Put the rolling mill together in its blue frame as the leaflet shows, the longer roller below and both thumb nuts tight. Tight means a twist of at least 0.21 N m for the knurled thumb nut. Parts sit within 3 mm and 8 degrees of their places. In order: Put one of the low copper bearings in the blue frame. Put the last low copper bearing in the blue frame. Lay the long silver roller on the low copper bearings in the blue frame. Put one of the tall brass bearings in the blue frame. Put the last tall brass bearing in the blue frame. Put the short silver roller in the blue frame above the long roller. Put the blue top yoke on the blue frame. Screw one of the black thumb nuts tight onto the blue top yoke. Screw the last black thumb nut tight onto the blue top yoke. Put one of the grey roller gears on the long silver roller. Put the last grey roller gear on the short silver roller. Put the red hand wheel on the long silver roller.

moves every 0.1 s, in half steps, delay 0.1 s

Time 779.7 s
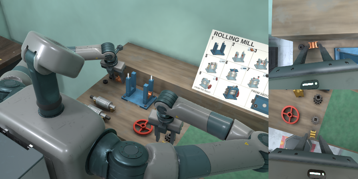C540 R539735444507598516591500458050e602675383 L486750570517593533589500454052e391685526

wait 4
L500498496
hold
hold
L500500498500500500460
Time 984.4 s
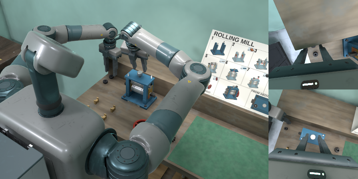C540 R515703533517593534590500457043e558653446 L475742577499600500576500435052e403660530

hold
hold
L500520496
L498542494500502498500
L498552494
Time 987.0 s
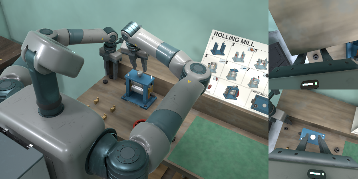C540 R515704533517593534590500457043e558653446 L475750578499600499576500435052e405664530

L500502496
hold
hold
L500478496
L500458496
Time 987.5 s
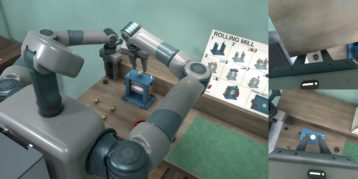C540 R515703533517593534590500457043e558653446 L475751578500600500576500435052e405665530

L500446496
L498452492
L498468492
L500482494
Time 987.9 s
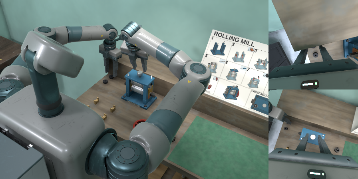C540 R515703533517593534590500457043e558653446 L475743577500600500576500435052e403662530

hold
hold
hold
L498520498e522514497
L498540498e526526497
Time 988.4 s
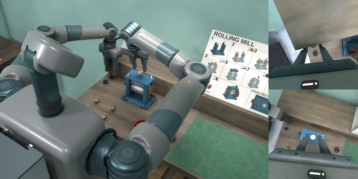C540 R515703533517593534590500457043e558653446 L475742577500600500576500435052e403661530

L498552498e526530495
L500546498502502498500
L500528498
hold
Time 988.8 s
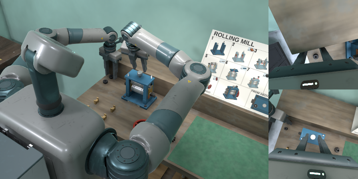C540 R515703533517593534590500457043e558652446 L475749577500600500576500435052e404663530

L498502496500500500500
L500498496
hold
hold
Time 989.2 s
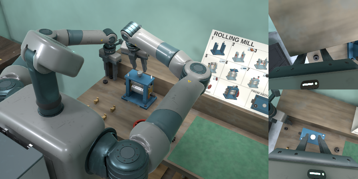C540 R515703533517593534590500457043e558652446 L475751578500600500576500434052e404664530

L500478496
L500458496
L500446496
L498452496
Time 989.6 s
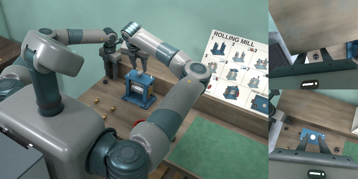C540 R515704533517593534590500457043e558652446 L475748578500600500576500435052e404663530

L498468496
hold
hold
hold
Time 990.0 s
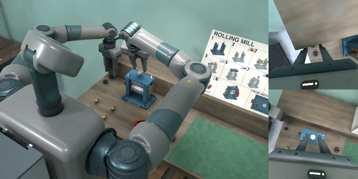C540 R515703533517593534590500457043e558652446 L475742577500600500576500434052e403660530

L500518496
L502538496500498500500
L502548496
L500544496
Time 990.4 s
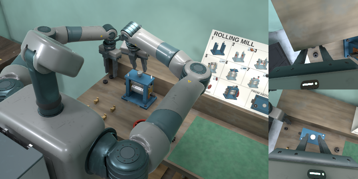C540 R515703533517593534590500457043e558652446 L475746577500600500576500435052e403661530

L500526496
L498514496
hold
hold
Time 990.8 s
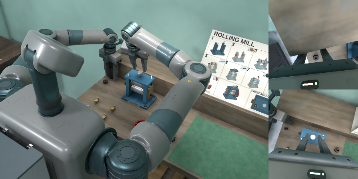C540 R515703533517593534590500457043e558652446 L475751577500600500576500435052e404664530

hold
L500476496
L500456498
L500446498
L500452496
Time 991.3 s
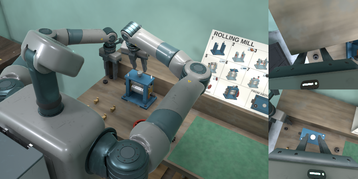C540 R515704533517593534590500457043e558652446 L475748578500600500576500435052e404663530

L498468496
hold
hold
hold
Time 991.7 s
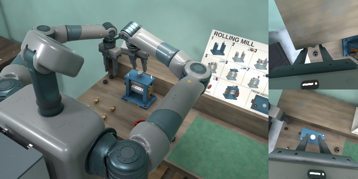C540 R515703533517593534590500457043e558652446 L475742578500600500576500435052e403660530

L500520496502500502500
L500542494
L500554492
L500546494
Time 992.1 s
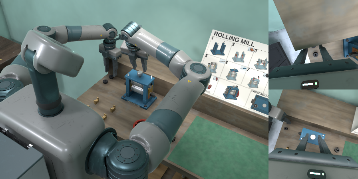C540 R515703533517593534590500457043e558652446 L475745577500600500576501435052e403661530

L500528494
hold
hold
hold
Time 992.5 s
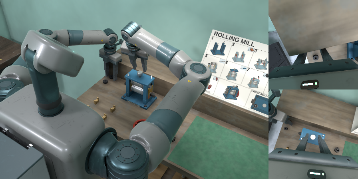C540 R515704533517593534590500457043e558652446 L475751577499600500576501435052e404665530

L498478496
L498458496
L498446498
L498450498
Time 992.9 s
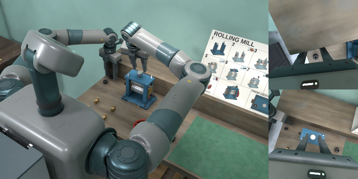C540 R515704533517593534590500457043e558652446 L475748577499600501576501435052e403663530

L498466498
hold
L500494498498502500500
hold
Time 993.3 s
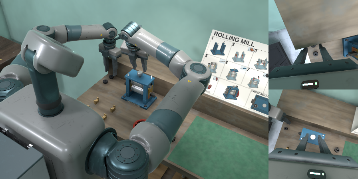C540 R515703533517593534590500457043e558652446 L474742577499600501576501435052e403660530

hold
hold
hold
L500520494
L500540494
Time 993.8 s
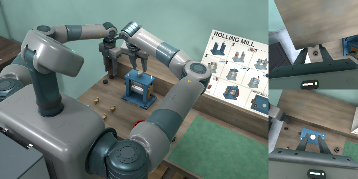C540 R515703533517593534590500457043e558652446 L474742577500600500576500434052e403660530

L500552496502498500500
L500546498
L500528498
hold
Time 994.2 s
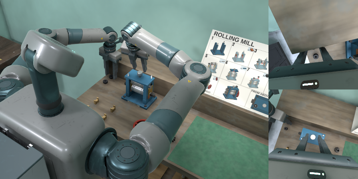C540 R515704533517593534590500457043e558652446 L475749577500600500576500435052e404664530

L500502498
hold
hold
L500478496
L502458496
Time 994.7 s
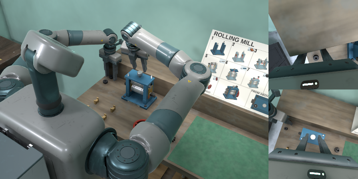C540 R515703533517593534590500457043e558652446 L475751577500600500576501435052e404665530

L502446496
L500448496
L498464496498500500500
hold
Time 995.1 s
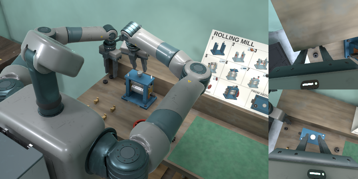C540 R515703533517593534590500457043e558652446 L475744577500600501576501435052e403662530

hold
hold
hold
L500520494e526514499
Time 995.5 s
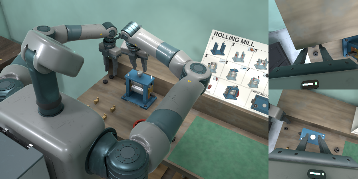C540 R515704533517593534590500457043e558652446 L475742578500600500576500435052e403660530

L500542492e524526497
L500552494e524530495
L500546496
L500528496
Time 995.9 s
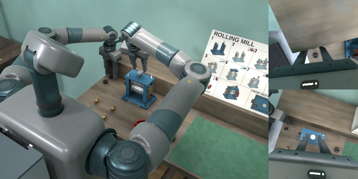C540 R515703533517593534590500457043e558653446 L475748577500600499576500435052e404663530

hold
hold
hold
hold
L500478496
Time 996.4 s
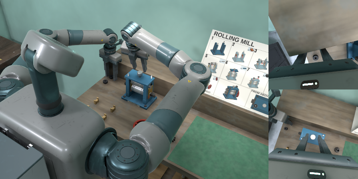C540 R515703533517593534590500457043e558652446 L475751577500600500576500435052e404664530

L500460496
L500448496
L498452496
L498466498
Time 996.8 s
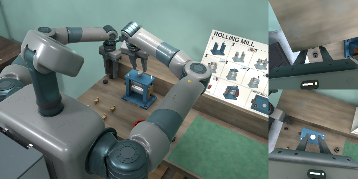C540 R515703533517593534590500457043e558652446 L475745577500600500576500435052e403662530

L498482498
hold
hold
L498520498
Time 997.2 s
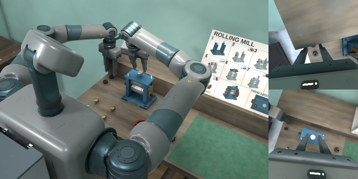C540 R515703533517593534590500457043e558652446 L475742577500600500576500435052e403660530

L498540498
L498550498
L500542496502502500500
L500526496
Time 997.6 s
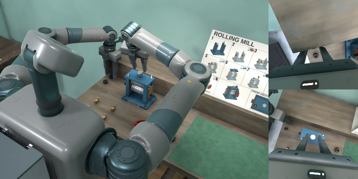C540 R515703533517593534590500457043e558652446 L474748577500600499576500435052e404663530

hold
hold
hold
L498478496
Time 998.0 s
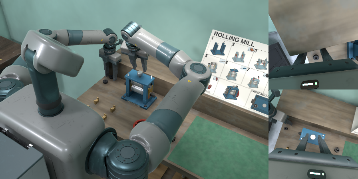C540 R515703533517593534590500457043e558652446 L474751577500600500576500434052e404664530

L498460496
L500448496
L502452496
L502468496
